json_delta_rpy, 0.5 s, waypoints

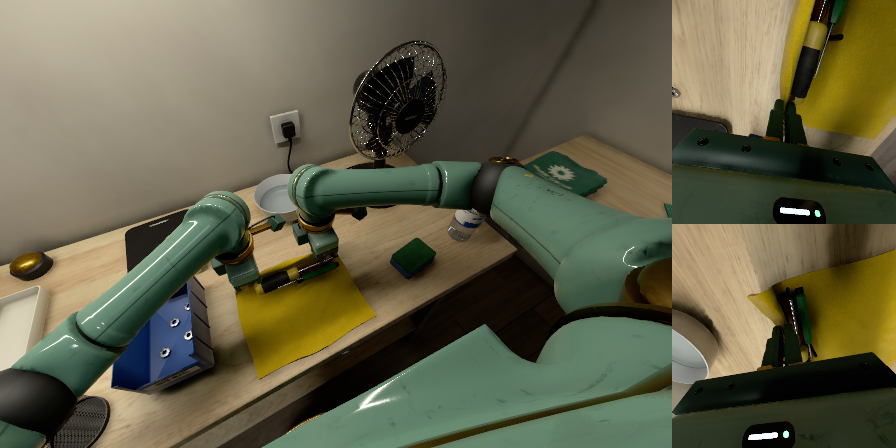R 438 -135 61, 12 1 -99, -99 0 -12, 4. L 436 18 61, 12 0 -99, -99 -1 -12, 4. Base. Head -25 50. Camera 115 -33 555, 58 -27 -77, -42 -91 0

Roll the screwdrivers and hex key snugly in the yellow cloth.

{"right": {"position": {"x": -14.9, "y": -0.4, "z": 11.2}, "rotation": {"roll": -0.1, "pitch": -2.3, "yaw": 0.0}, "grip": 0.00}, "left": {"position": {"x": -14.4, "y": -0.5, "z": 10.2}, "rotation": {"roll": 0.2, "pitch": -2.5, "yaw": 0.0}, "grip": 0.00}, "base": {"forward": 0.0, "left": -0.1, "turn_left": 0.0}}
